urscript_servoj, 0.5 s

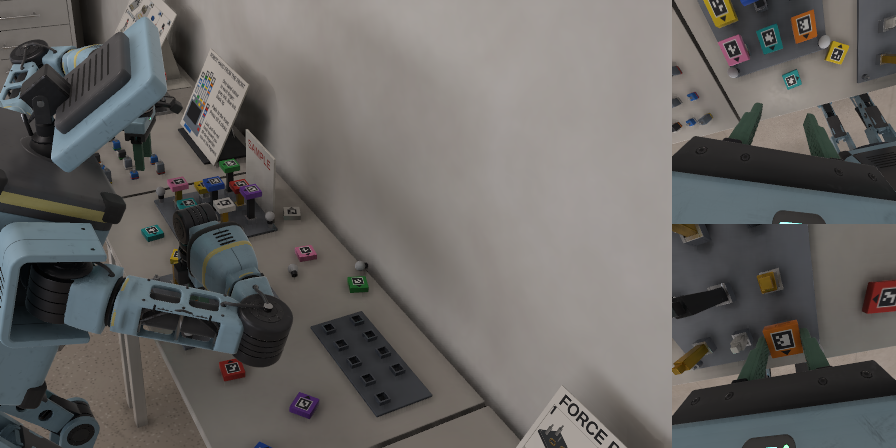R joints 101 32 -83 130 79 -97 97, 347 -98 61, 0 0 -100, -1 -100 0, 43. L joints 144 71 -99 132 -72 96 31, 361 304 208, 0 0 -100, -50 -86 0, 58. Torso joints 402. Base. Camera -59 -1319 1114, 43 72 -55, 88 -48 6
servoj([1.7666, 0.5660, -1.4491, 2.2698, 1.3772, -1.6963, 1.6874]) # right
rq_move(155) # right
servoj([2.5196, 1.2388, -1.7332, 2.2956, -1.2621, 1.6808, 0.5357]) # left
rq_move(120) # left
set_torso([0.402])
set_base([0.000, 0.000, 0.0000])

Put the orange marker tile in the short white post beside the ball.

servoj([1.7631, 0.5659, -1.4512, 2.2695, 1.3726, -1.6952, 1.6873]) # right
rq_move(168) # right
